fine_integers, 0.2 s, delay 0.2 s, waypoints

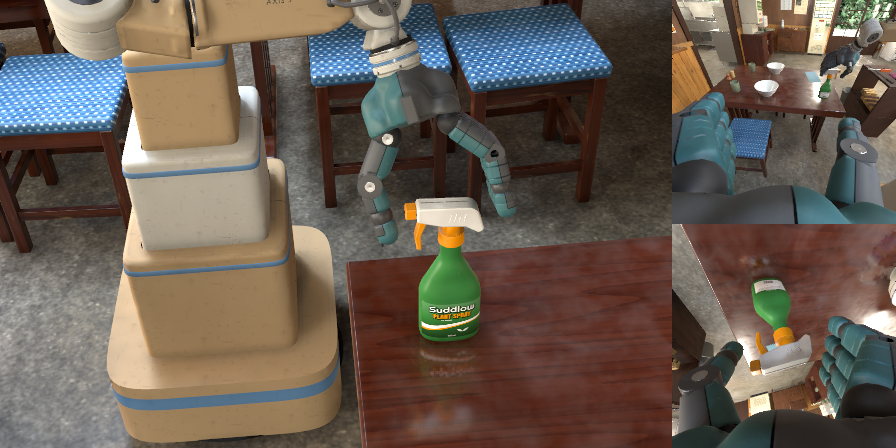R 398 -641 935, 24 -43 -87, 97 3 26, 122, tips 0 -76 181, 43 72 184, 14 72 184, -14 72 184, -43 72 184. L 656 18 1094, 10 -95 -29, -99 -11 4, 156, tips 0 97 180, 43 -93 183, 14 -93 183, -14 -93 183, -43 -93 183. Camera 259 -1530 1650, 0 77 -63, 100 -5 -6
39836,-64145,93477,18889,18316,-1791,12203,0,-7550,18142,4273,7233,18402,1424,7233,18402,-1424,7233,18402,-4273,7233,18402,65601,1753,109434,15307,-13243,10900,15640,0,9662,18023,4273,-9339,18342,1425,-9339,18342,-1424,-9339,18342,-4273,-9339,18342

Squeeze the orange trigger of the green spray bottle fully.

40098,-64508,92636,18819,18270,-1754,11770,0,-7345,18086,4273,6968,18407,1424,6968,18407,-1424,6968,18407,-4273,6968,18407,65571,1769,109421,15286,-13239,10912,15640,0,9662,18022,4273,-9339,18342,1424,-9339,18342,-1424,-9340,18342,-4273,-9339,18342
